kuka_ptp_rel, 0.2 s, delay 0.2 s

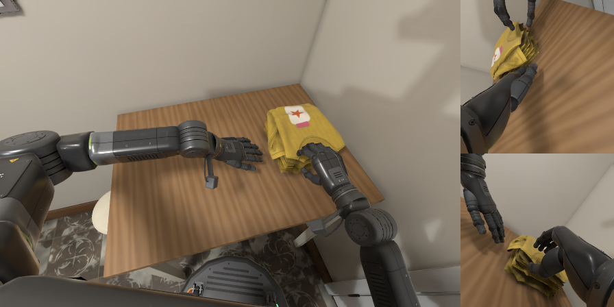R joints -14 20 -4 127 38 -27 -18, 427 -160 92, 65 29 -70, 64 28 71, 35, tips 15 21 124, 21 72 125, 4 72 125, -13 72 122, -28 74 109. L joints 64 38 -85 111 48 -53 8, 432 52 25, 17 13 -98, -40 92 5, 30, tips 55 -104 74, 27 -144 97, 4 -153 102, -18 -145 97, -40 -122 85. Torso joints 283. Base. Camera 88 9 583, 57 7 -82, 12 -99 -1

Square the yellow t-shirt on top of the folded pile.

R: PTP_REL {A1 0.00, A2 1.42, A3 -0.80, A4 -0.96, A5 1.37, A6 2.53, A7 -0.79}
R: GRIP(35.3)
L: PTP_REL {A1 -0.26, A2 -0.43, A3 -0.09, A4 -0.46, A5 -0.36, A6 0.14, A7 0.08}
L: GRIP(29.5)
